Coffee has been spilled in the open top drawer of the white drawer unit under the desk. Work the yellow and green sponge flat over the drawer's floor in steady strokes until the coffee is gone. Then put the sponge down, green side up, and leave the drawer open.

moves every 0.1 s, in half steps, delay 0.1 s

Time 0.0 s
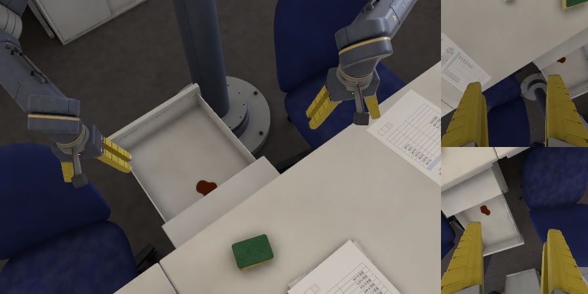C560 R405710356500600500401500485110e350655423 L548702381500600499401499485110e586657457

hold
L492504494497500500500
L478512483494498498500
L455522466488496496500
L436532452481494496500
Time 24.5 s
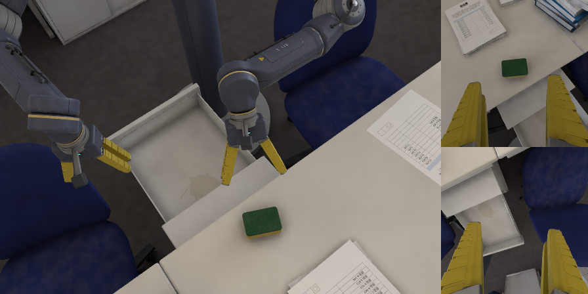C560 R405710356500600500401500485110e350655423 L497729357511579440402500481110e553688451

hold
hold
hold
hold
hold
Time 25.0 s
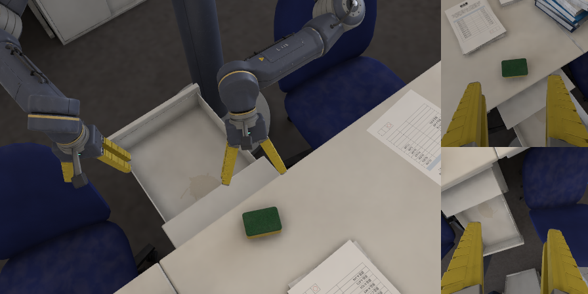C560 R405710356500600500401500485110e350655423 L497729357511579440402500481110e553688451

done
